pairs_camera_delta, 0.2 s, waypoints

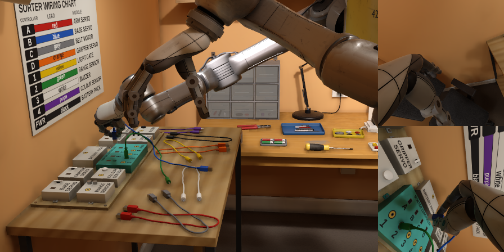R -234 24 1466, 9 55 83, -99 0 11, 0, tips 17 40 134, 17 62 135, 7 49 68, -11 47 60. L -35 -21 805, 4 96 28, 98 -10 19, 104, tips 9 10 133, 25 -112 135, 6 -113 135, -11 -113 131. Base. Camera 545, -4 -96 -28

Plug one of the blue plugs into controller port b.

R: position x=-12 y=+36 z=+11 rotation rx=+4.6 ry=+3.3 rz=+1.2 grip=+1 thumb thumb_x=+5 thumb_y=+40 thumb_z=-22 index index_x=+9 index_y=-42 index_z=-26 middle middle_x=+0 middle_y=+0 middle_z=+0 ring ring_x=+0 ring_y=+0 ring_z=+0 | L: position x=+1 y=+0 z=+0 rotation rx=+0.1 ry=+0.0 rz=+0.1 | base forward=+0 left=+0 turn_left=+0.0
